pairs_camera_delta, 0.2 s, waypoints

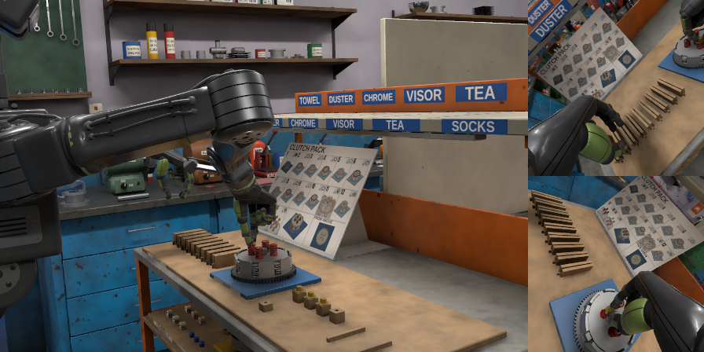R -27 133 1179, 5 99 14, 44 -15 88, 0, tips 15 36 125, 16 56 125, 7 44 69, -9 40 62, -21 40 56. L -231 46 1417, 4 99 12, -97 6 -25, 21, tips 15 -29 125, 24 -65 126, 6 -64 125, -10 -41 66, -21 -39 59. Base. Camera 398, -5 -99 -14

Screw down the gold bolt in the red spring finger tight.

R: position x=+0 y=+1 z=+1 rotation rx=+0.2 ry=+8.5 rz=+1.4 grip=+1 thumb thumb_x=+1 thumb_y=+14 thumb_z=-5 index index_x=+2 index_y=-13 index_z=-5 middle middle_x=+0 middle_y=+0 middle_z=-1 ring ring_x=-1 ring_y=+1 ring_z=-2 little little_x=+0 little_y=+1 little_z=-1 | L: position x=+0 y=+0 z=+0 rotation rx=+0.1 ry=-0.1 rz=+0.2 thumb thumb_x=+0 thumb_y=+0 thumb_z=+0 index index_x=+0 index_y=+1 index_z=+0 middle middle_x=+0 middle_y=+0 middle_z=+0 ring ring_x=+0 ring_y=+0 ring_z=+0 little little_x=+0 little_y=+0 little_z=+0 | base forward=-1 left=+0 turn_left=+0.0
